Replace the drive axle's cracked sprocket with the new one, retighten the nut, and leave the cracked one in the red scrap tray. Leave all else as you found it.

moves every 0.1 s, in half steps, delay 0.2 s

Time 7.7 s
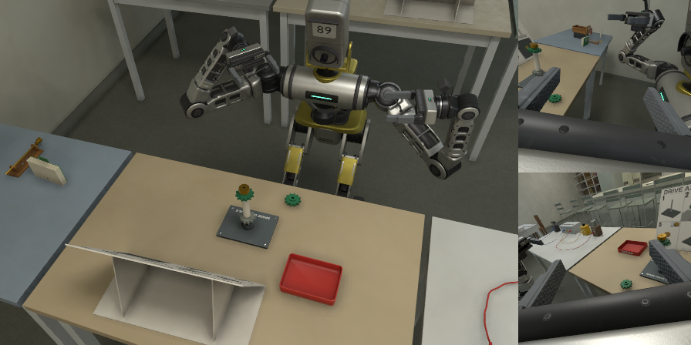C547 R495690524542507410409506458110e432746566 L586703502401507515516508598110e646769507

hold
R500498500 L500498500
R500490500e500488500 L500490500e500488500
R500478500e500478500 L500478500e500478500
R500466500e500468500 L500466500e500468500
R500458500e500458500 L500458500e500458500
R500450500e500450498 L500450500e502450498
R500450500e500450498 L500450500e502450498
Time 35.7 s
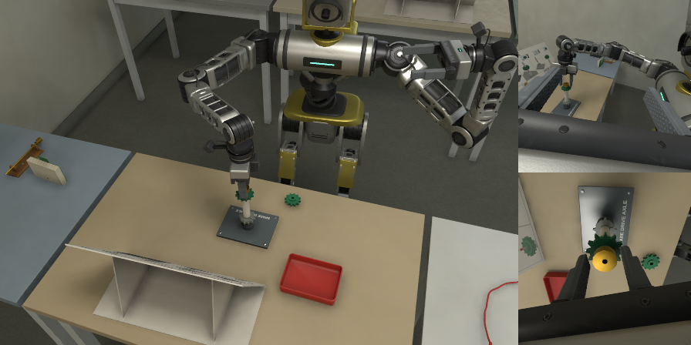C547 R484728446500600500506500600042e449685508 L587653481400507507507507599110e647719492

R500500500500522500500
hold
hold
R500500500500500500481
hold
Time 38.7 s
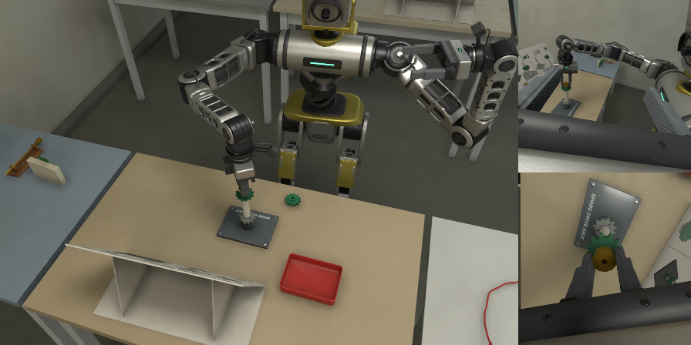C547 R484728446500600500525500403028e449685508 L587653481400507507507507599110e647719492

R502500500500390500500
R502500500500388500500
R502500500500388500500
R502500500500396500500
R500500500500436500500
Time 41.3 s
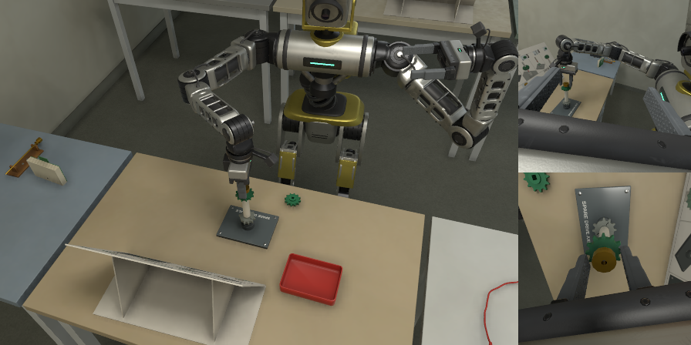C547 R484728446500600500487500401042e449685508 L587653481400507507507507599110e647719492

R500500500500610500500
R500500500500612500500
R500500500500612500500
R500500500500610500500
R500500500500610500500
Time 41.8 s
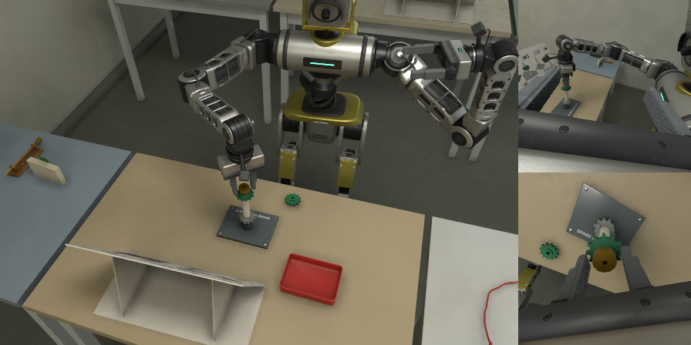C547 R484728446500600500404500472042e449685508 L587653481400507507507507599110e647719492

R500500500500612500500
R500500500500612500500
R500500500500610500500
R500500500500610500500
R500500500500610500500
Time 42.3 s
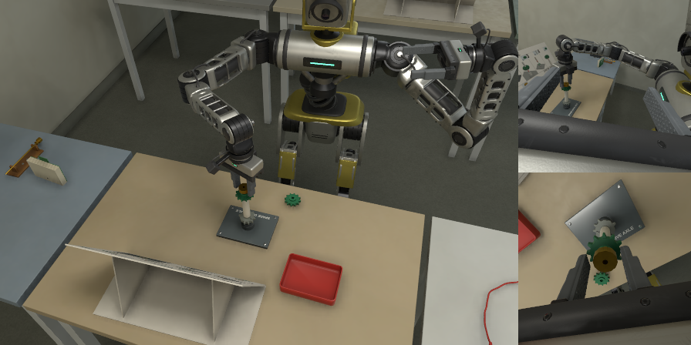C547 R484728446500600500422500562042e449685508 L587653481400507507507507599110e647719492

R500500500500610500500
R500500502500612500500
R500500502500604500500
R500500500500564498500
hold
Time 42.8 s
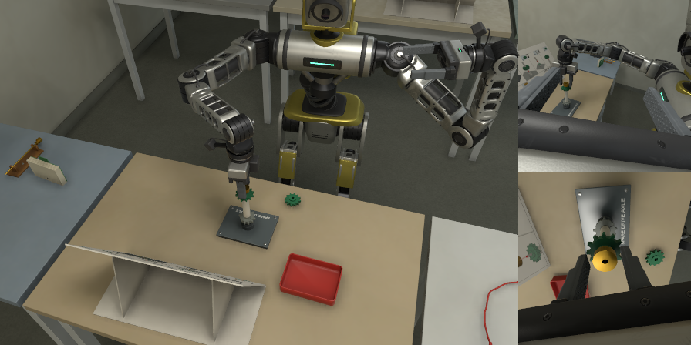C547 R484728446500600500515500599042e449685508 L587653481400507507507507599110e647719492

hold
R500500500500500500500
hold
hold
R500500500500500500481
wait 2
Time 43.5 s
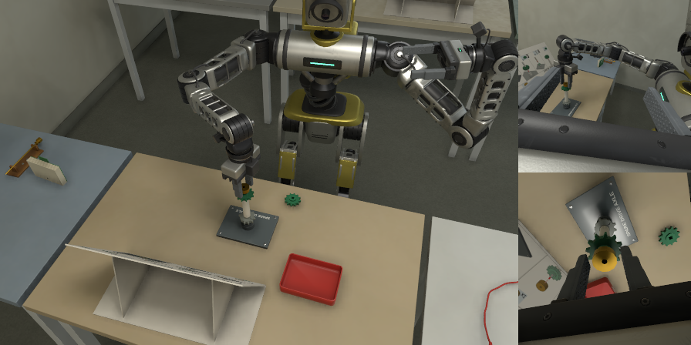C547 R484728446500600500552500585042e449685508 L587653481400507507507507599110e647719492

hold
R500500500500492500500
R500500500500454500500
R500500500500412502500
R500500500500394502500
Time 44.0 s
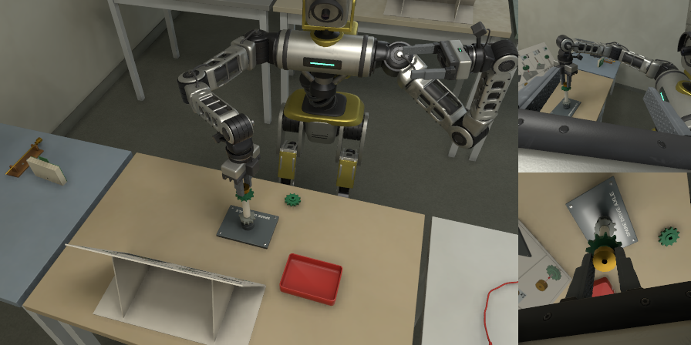C547 R484728446500600500552500586028e449685508 L587653481400507507507507599110e647719492

R500500500500392500500
R500500500500392500500
R500498500500392500500
R500498500500392500500
R500498500498392500500
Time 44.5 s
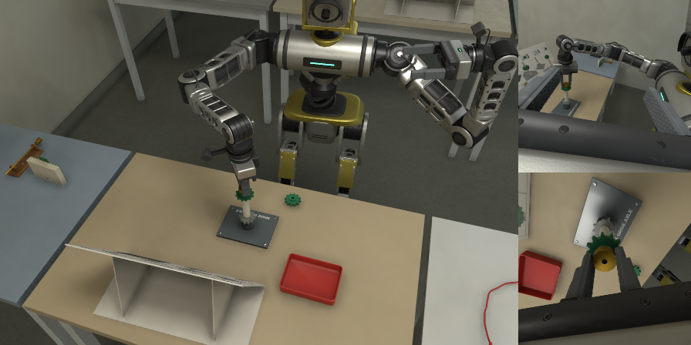C547 R484728446500600500460500592028e449685508 L587653481400507507507507599110e647719492

R500498498498390500500
R500498498500390500500
R500498498500392500500
R500498498498392500500
R500498498498392500500
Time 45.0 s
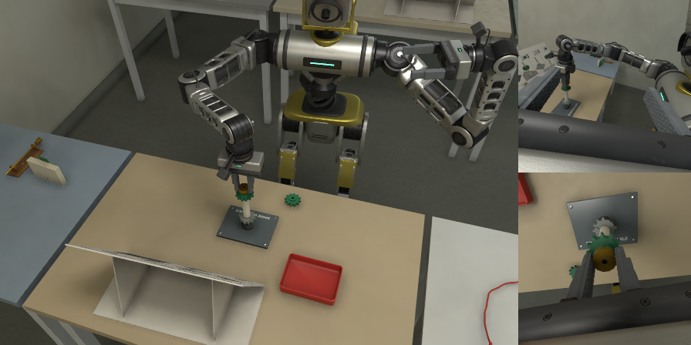C547 R484727446500600500401500512028e449685507 L587653481400507507507507599110e647719492

R500496498500392500500
R500496498500392500500
R502496498498390500500
R502496500498390500500
R502496500500392500500
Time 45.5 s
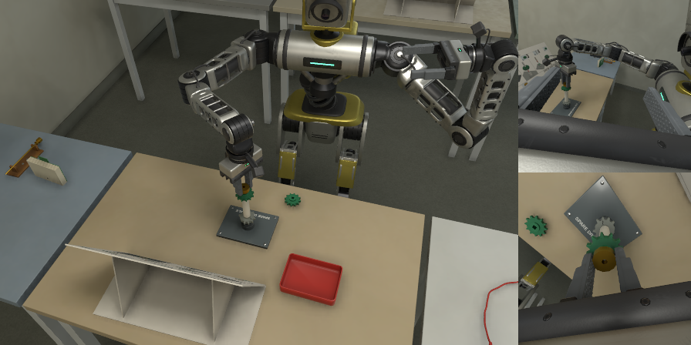C547 R484727446500600501439500421028e449685507 L587653481400507507507507599110e647719492

R502496500500392500500
R502496500500392498500
R502496500500390498500
R500498500500398500500
R500500500500438500500
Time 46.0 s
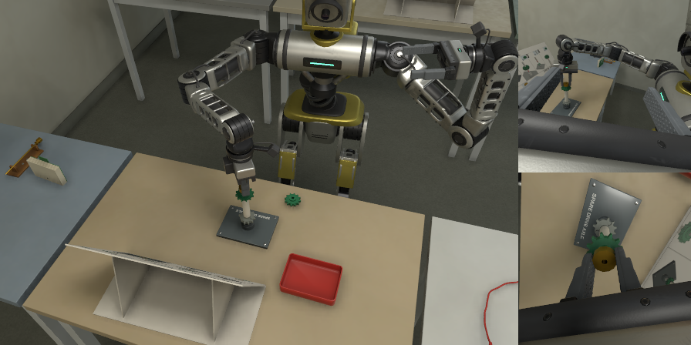C547 R484727446500600500536500407028e449685507 L587653481400507507507507599110e647719492

R500500500500478500500
hold
hold
R500480500
R500460500500502500500
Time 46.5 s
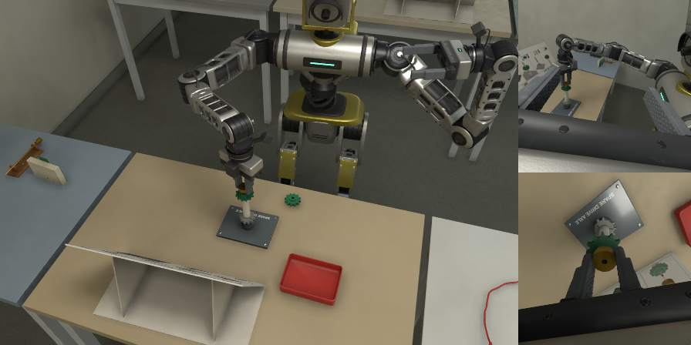C547 R484727446500600500576500436028e449685507 L587653481400507507507507599110e647719492

R498454504500504500500
R494464512500510500500
R485484520500526500500
R479502527500544500500
R475518535500558500500
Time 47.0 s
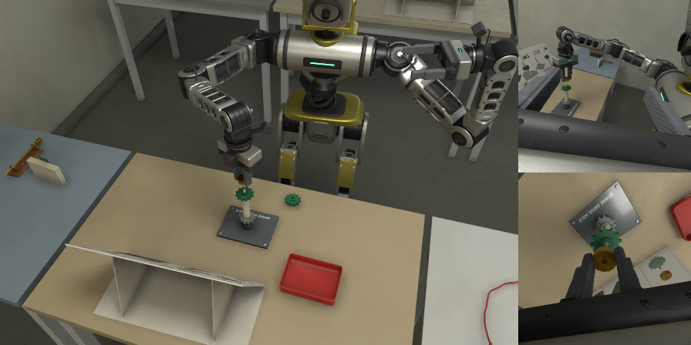C547 R483718447500600500574500433028e449681508 L587653481400507507507507599110e647719492

R473530543500568500500e457508537
R471536545502570500500e457510541
R473536541502570498500e461520539
R475542539500572498500
R475544535500572500500
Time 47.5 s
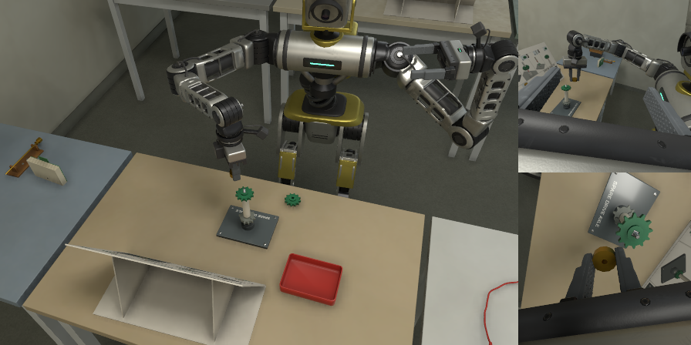C547 R476724457500600500527500404028e439684517 L587653481400507507507507599110e647719491

R477548533502572500500
R479550531502572500500
R479552529500570500500
R481554527500570500500
R483556528500572500500
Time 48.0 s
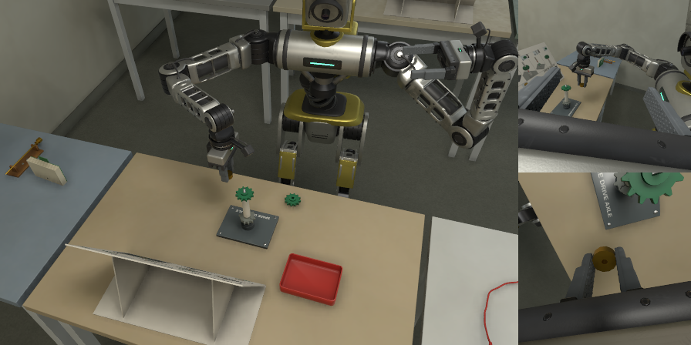C547 R470736467500600500460500408028e430690527 L587653481400507507507507599110e647719492

R481558527500572500500
R481558527500572500500
R483556526500570500500
R485552520500560500500
R490550516500546500500e493512518
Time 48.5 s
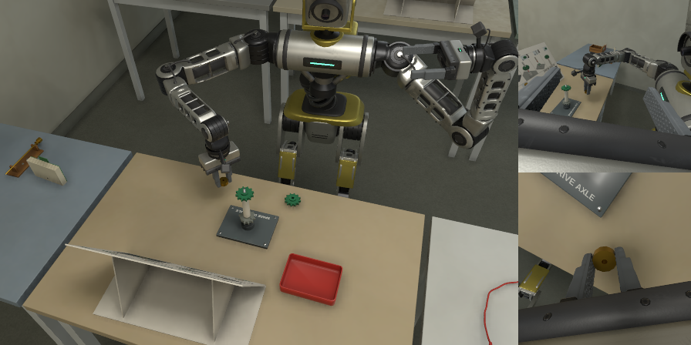C547 R465752474500600500411500454028e426697535 L587653481400507507507507599110e647719492

R494550510500526500500e498510508
R498546504
R500534502
R500522500
R500512500500500500500
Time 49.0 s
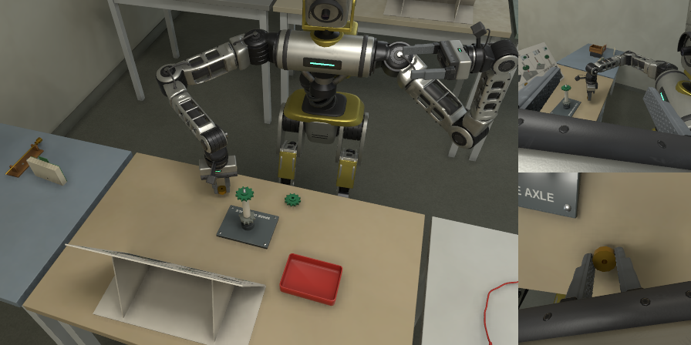C547 R462766478500600500401500488028e425701539 L587653481400507507507507599110e647719491

hold
hold
R500500500500500500528 L500500500500500500465
hold
hold
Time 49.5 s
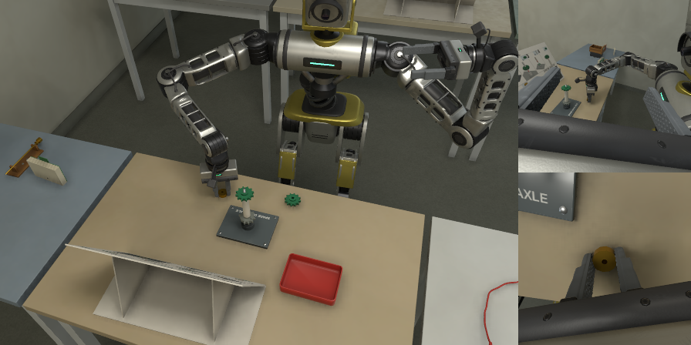C547 R462769478500600500401500488028e425702539 L587653481400507507507507599110e647719491

hold
R500490500 L490508496500498498500
R500472500 L472520491502496496500
R496456494494502500500 L450536484502492492500
R490448486486502500500 L433550478504490488500
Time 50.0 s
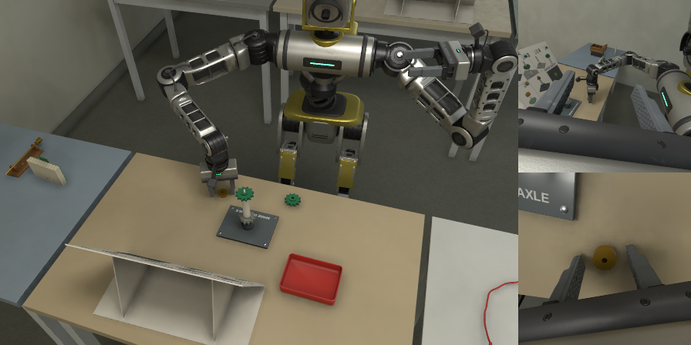C547 R462768478500600500401500488056e425702539 L585654480400508506506507600075e647720492

R483450473470504499500 L421558474504488488500
R477458459452506497500 L417562469504486486500
R471464453440506494500 L415564469504486486500
R468466449438506494500 L415564471504486486500e480510489
R469464451440508496500 L415564471504484486500e472508483
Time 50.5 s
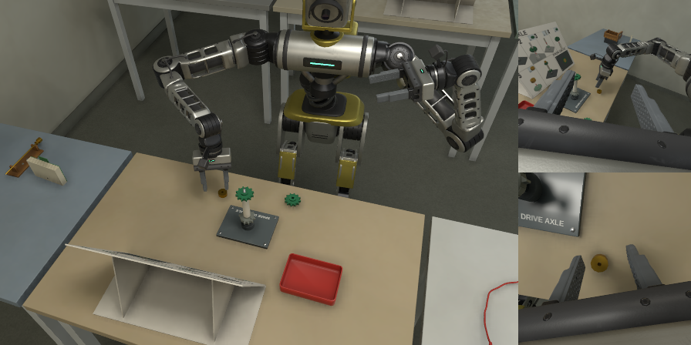C547 R459756472501597477400499491056e421698547 L567667474402518497497503600075e645723492

R473464455444508496500 L415562469504484486500
R477470465454504497500 L415562469504486486500
R483480475466502497500 L415564471504486486500
R490488486480502497500 L417564471504484486500
L417562469504484486500
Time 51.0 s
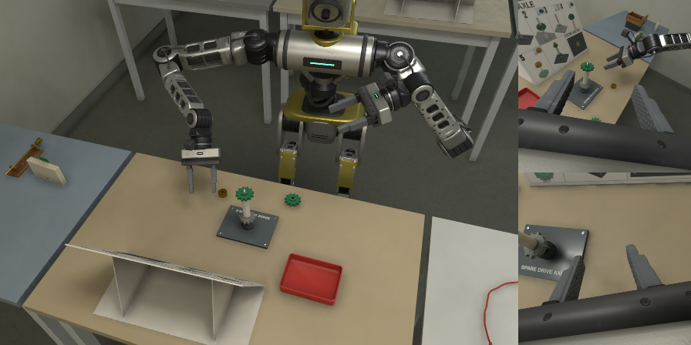C547 R450746460501570429400500498056e419697562 L541686466407533484483500599075e637725487

L417562469504486484500
L415564469504486484500
L415564469504484486500
L417564471506484486500
L417562471506486486500
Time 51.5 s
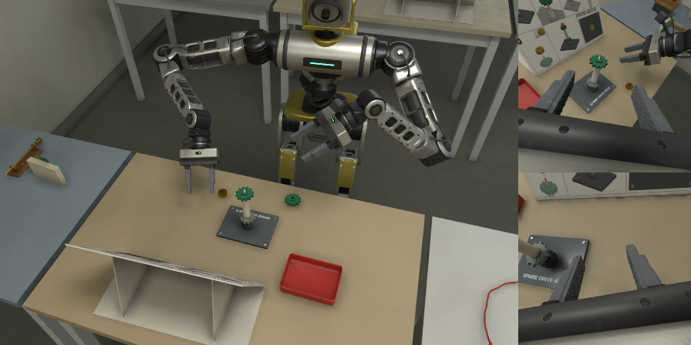C547 R450745458501566425400500499056e418698564 L520702459414545475472499596075e620726480

L417564469504486486500
L419562470504486486500
L425558472504486486500
L437550476502488490500
L449540478
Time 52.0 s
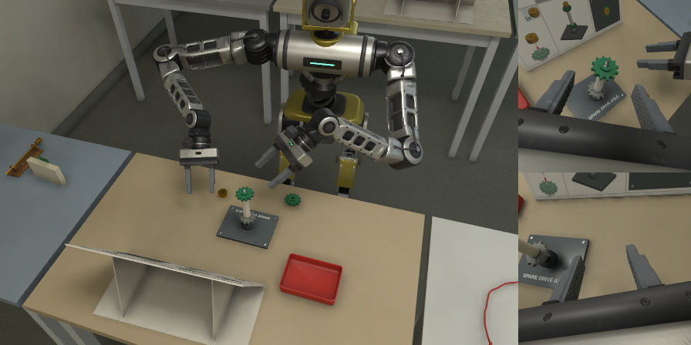C547 R450745458501566425400500499056e418698564 L497720451425557467459499591075e599727478

L461532479500498498500
L469528481
L478518489
L490508496
hold
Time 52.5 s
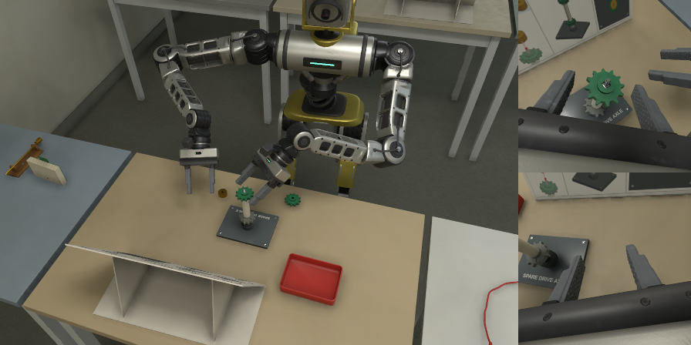C547 R450745458501566425400500499056e418698564 L483731445429561464455500589075e586727479

hold
L502500500500500500469
hold
hold
hold
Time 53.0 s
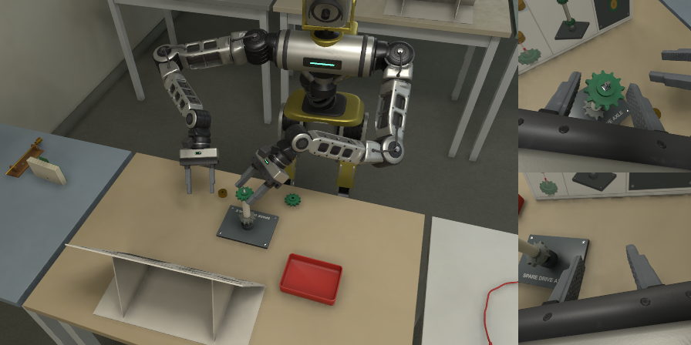C547 R450745458501566425400501499056e418698564 L482732445429561464455500589050e586727479

L500496498
L500478498
L500456498
L500442498
L502438498
L510452500500498500500
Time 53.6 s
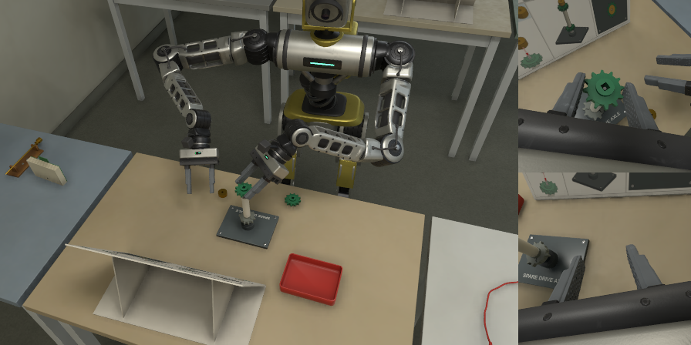C547 R450745458501566425400501499056e418698564 L482727445429561464455500589050e585725478

L520472501e508496496
L534500499500496500500
L546524497500494500500
L560546494500492500500
L574558494500490500500
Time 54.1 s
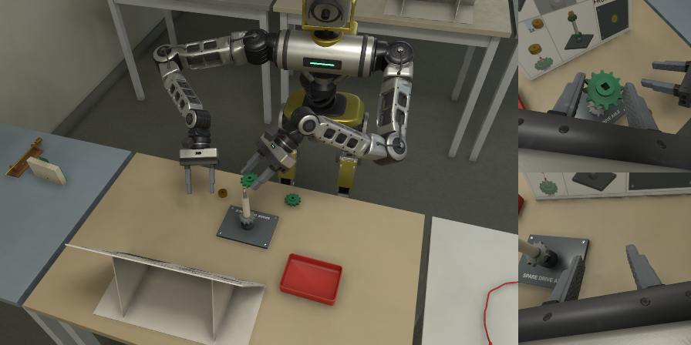C547 R450745458501566425400501499056e418698564 L488718445430561462452500588050e586721476

L580568494500490500500
L578572494500488500500
L576576494500488500500
L574578494500488500500
L570580494500488500500
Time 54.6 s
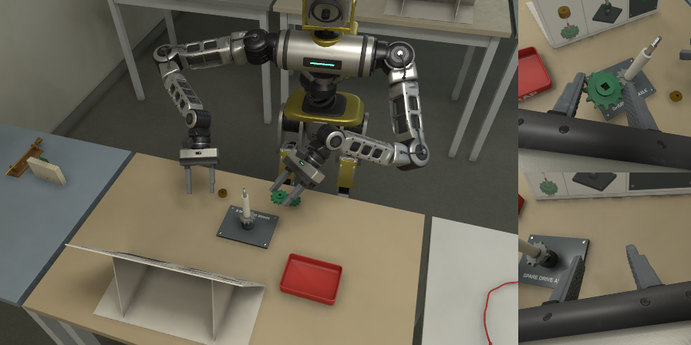C547 R450745458501566425400501499056e418698564 L506734443434561456445500583050e605733481

L566580494500490500500
L556576496500492500500
L542568497500492500500
L524560499
L510552498
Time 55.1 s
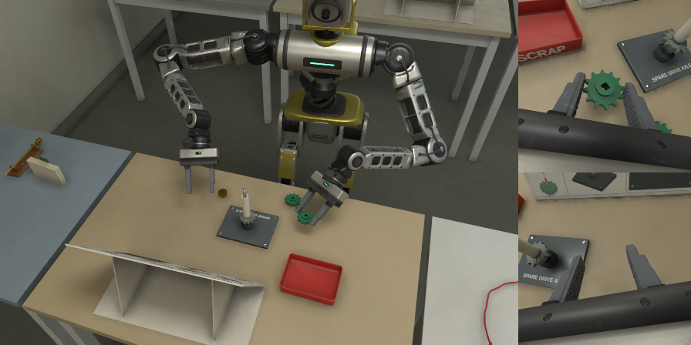C547 R450745458501566425400501499056e418698564 L526757441439560449436500577050e624742494

L504538498
L500522500
hold
L500502500
hold
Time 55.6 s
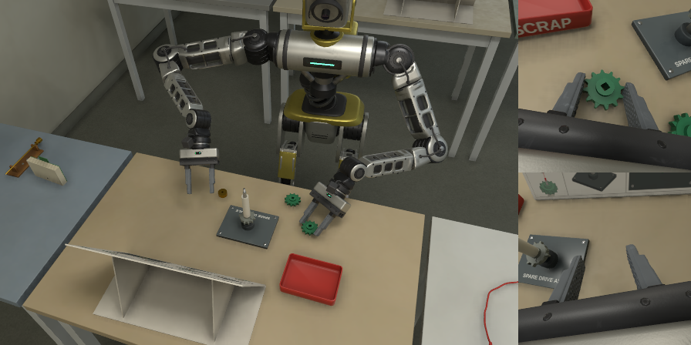C547 R450745458501566425400500499056e418698564 L528768441440561448435500576050e627745499

hold
L500500500500500500525
hold
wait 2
R510496498 L506494506
R530492495498496500500 L516484514
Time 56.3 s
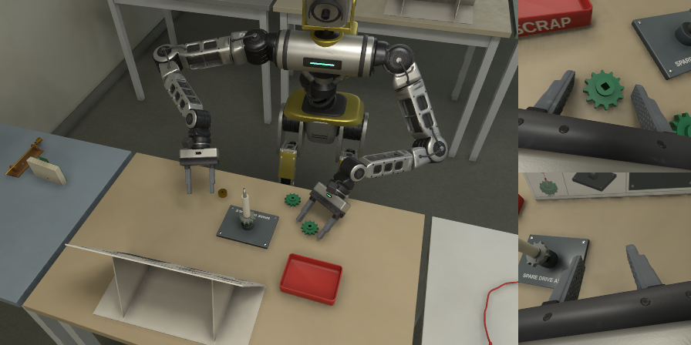C547 R450745458501566425400501499056e418698564 L528768441440561448435500576075e627745499

R556484490498492500500 L523474521
R578478486500490500500e505502454 L527468525
R589474483498488500500e510504444 L519464523502502498500
R591474483498486502500 L500458516502506498500
R585482483500488500500 L476456503502510498500
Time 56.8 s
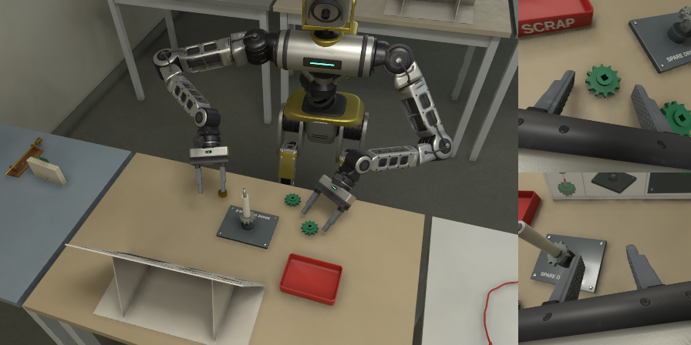C547 R459743457504565425400501495056e419698558 L532763445440560448435500576075e632743501

R571492476498490500500 L458460493502512498500
R551506470498492500500 L448460486502514496500
R529520465 L442460486502514496500
R515526464 L448464488502512498500
R509526468 L464474491502510498500
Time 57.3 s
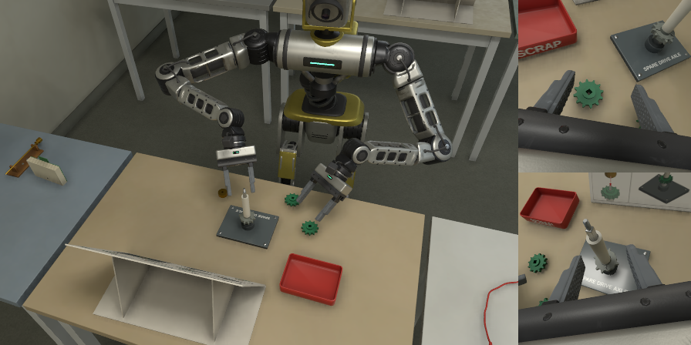C547 R482739450513564425401500483056e424702542 L526751446437563455442500582075e626739492

R507518478 L480484493
R502508492
hold
hold
R500500500
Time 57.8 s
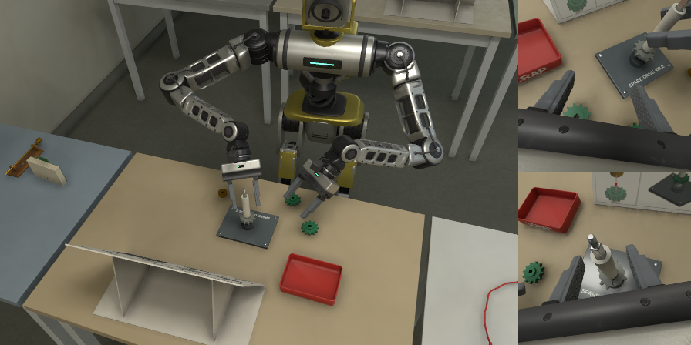C547 R484744443513564425401500483056e427706536 L517745444435565461448500586075e617736486

R500500500500500500460
R500500500500500500460
R500500500500500500472
hold
hold
